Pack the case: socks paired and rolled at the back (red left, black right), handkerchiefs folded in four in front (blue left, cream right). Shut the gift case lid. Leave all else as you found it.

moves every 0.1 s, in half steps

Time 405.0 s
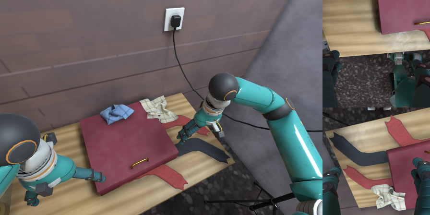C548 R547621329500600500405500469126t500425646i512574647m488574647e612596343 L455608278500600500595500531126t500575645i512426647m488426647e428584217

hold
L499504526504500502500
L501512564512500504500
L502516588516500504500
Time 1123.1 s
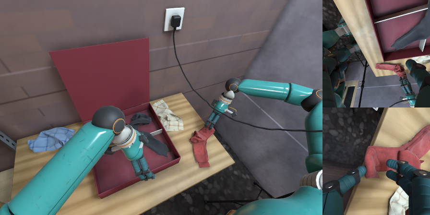C548 R580666373477593470445462425036t500473646i512526646m488526647e658596356 L500627307537593505485500599110t500564646i512437647m488437647e448588237

R482484484508496494500t500499500i500501500m500501500
R465468467518490488500t500498500i500503500m500503500
R457460461522488486500t500498500
R461462461522490486500t500497500i500503500m500503500e458462503
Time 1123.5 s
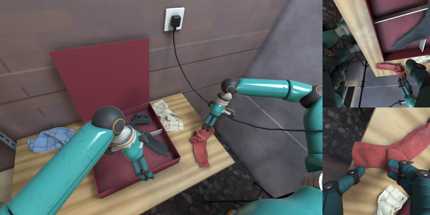C548 R573659367486597481448477418040t500471646i512528647m488528647e653591357 L500627307537593505485500599110t500564646i512437647m488437647e448588237

R461462459522490486500e452458501
R459464457522490486500
R459478457520490486500
R461492461520490488500
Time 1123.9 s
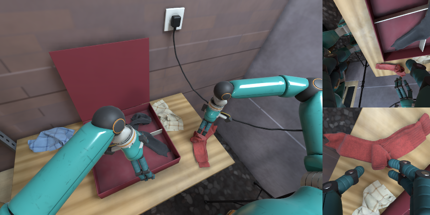C548 R566653359496600495453494412044t500469646i512530647m488530647e642584357 L500627307537593505485500599110t500564646i512437647m488437647e448588237

R463500461520488490500
R463500463518488490500
R477500477512494494500
R492500492504498498500
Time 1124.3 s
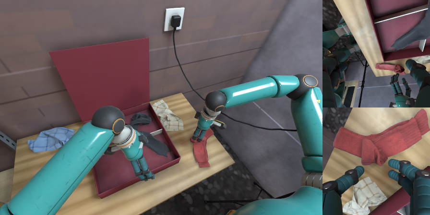C548 R559653352503600509459509409044t500469646i512530647m488530647e630581357 L500627307537593505485500599110t500564646i512437647m488437647e448588237

hold
hold
hold
hold
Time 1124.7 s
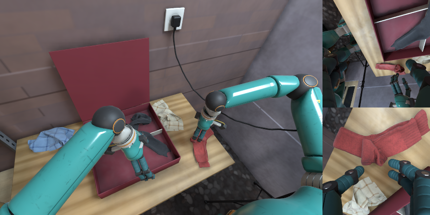C548 R559653352503600508459509409044t500469646i512530647m488530647e630581357 L500627307537593505485500599110t500564646i512437647m488437647e448588237

hold
hold
hold
hold
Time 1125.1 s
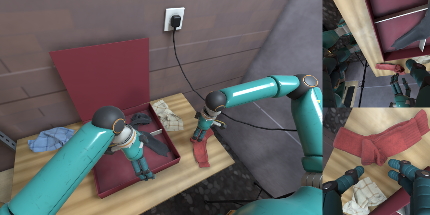C548 R559653352503600508459508409044t500469646i512530647m488530647e630581357 L500627307537593505485500599110t500564646i512437647m488437647e448588237

hold
hold
hold
hold
